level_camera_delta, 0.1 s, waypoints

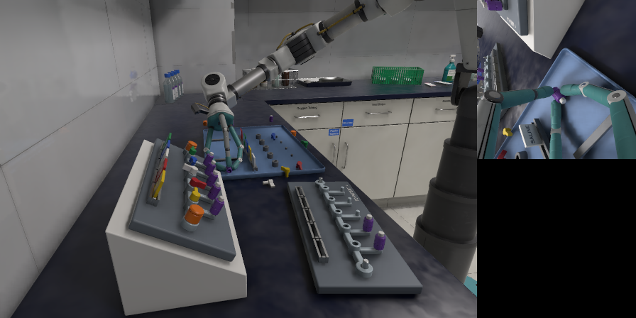R -33 307 703, 16 57 -80, -11 82 56, 13, tips 0 -12 200, 12 6 200, -12 6 200. Base. Camera 326, -1 38 92, 100 2 0

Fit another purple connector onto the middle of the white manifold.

R501499500500500500495t500501500i497499499m503499499 B500500500
